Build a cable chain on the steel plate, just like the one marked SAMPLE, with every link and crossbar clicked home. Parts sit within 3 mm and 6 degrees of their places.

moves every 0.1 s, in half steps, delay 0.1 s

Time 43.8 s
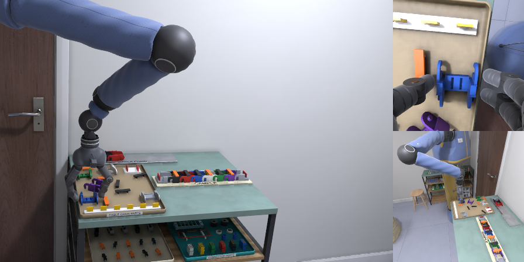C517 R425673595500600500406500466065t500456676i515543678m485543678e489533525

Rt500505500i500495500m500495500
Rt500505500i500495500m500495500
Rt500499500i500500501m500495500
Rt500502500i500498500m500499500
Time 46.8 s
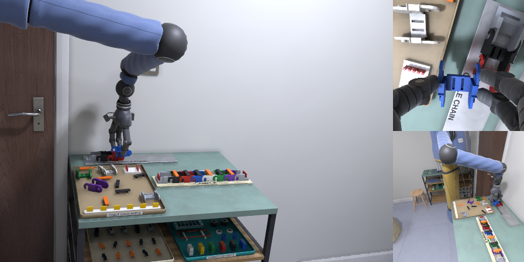C517 R437661691496600508451491586052t500462676i515537678m485537678e483535590

R505502569504530499500e478518544
R503504540503518498500e487512525
R503502518
hold
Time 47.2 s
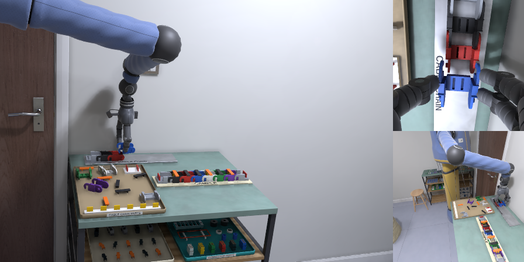C517 R439662704498599510468490594052t500462676i515537678m485537678e478538601

R499498498503500498500
hold
hold
R497500502500498500500
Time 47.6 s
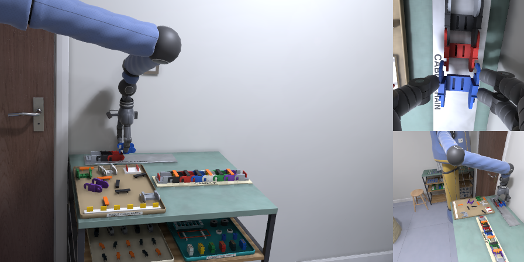C517 R439662704499599511468489594052t500462676i515537678m485537678e478539601

R498506501501496502500
R498512501
R499512498
R496506501
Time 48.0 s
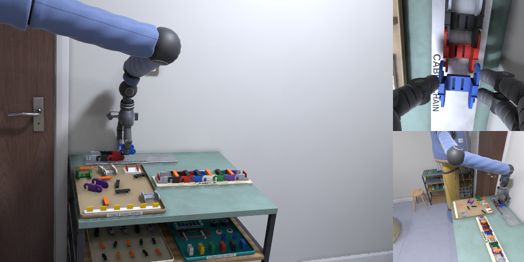C517 R439665705498599512467488594052t500462676i515537678m485537678e478539600

R495502504499500498500
R493500508492500496500
R493504508485500494500
R495506506485500494500
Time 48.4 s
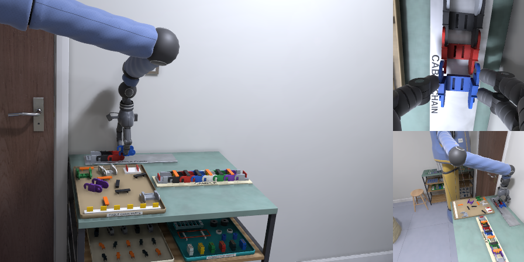C517 R439666706499600508467492594052t500462676i515537678m485537678e477540603

R498510504489500496500
R498512501
R498514497
R498516497
